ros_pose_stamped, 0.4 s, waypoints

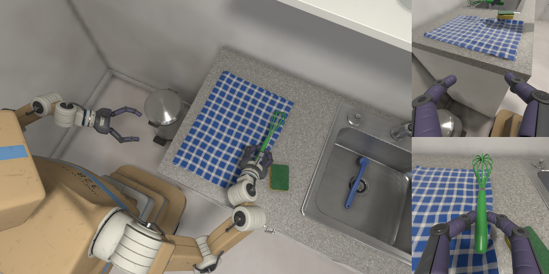R 452 -474 1009, 82 -5 -57, -6 -100 0, 9, tips 0 -11 145, 0 14 146. L 335 -27 1001, 37 -80 -47, -91 -42 0, 79, tips 0 48 146, 0 -47 147. Camera 141 -389 1956, 27 12 -96, 43 -90 1
right_pose: {position: {x: 0.4520, y: -0.4737, z: 1.0087}, orientation: {x: 0.887, y: -0.026, z: 0.461, w: 0.016}}
right_gripper: {position: 0.0087}
right_thumb: {thumb_x: 0.0000, thumb_y: -0.0112, thumb_z: 0.1452}
right_index: {index_x: 0.0000, index_y: 0.0141, index_z: 0.1459}
left_pose: {position: {x: 0.3352, y: -0.0275, z: 1.0014}, orientation: {x: 0.723, y: -0.462, z: 0.434, w: 0.275}}
left_gripper: {position: 0.0786}
left_thumb: {thumb_x: 0.0000, thumb_y: 0.0479, thumb_z: 0.1461}
left_index: {index_x: 0.0000, index_y: -0.0473, index_z: 0.1468}

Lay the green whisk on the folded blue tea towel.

right_pose: {position: {x: 0.4543, y: -0.3964, z: 0.9830}, orientation: {x: 0.886, y: 0.041, z: 0.462, w: -0.024}}
right_gripper: {position: 0.0000}
right_thumb: {thumb_x: 0.0000, thumb_y: -0.0052, thumb_z: 0.1432}
right_index: {index_x: 0.0000, index_y: 0.0011, index_z: 0.1409}
left_pose: {position: {x: 0.3352, y: -0.0275, z: 1.0015}, orientation: {x: 0.723, y: -0.462, z: 0.434, w: 0.275}}
left_gripper: {position: 0.0792}
left_thumb: {thumb_x: 0.0000, thumb_y: 0.0481, thumb_z: 0.1461}
left_index: {index_x: 0.0000, index_y: -0.0477, index_z: 0.1468}
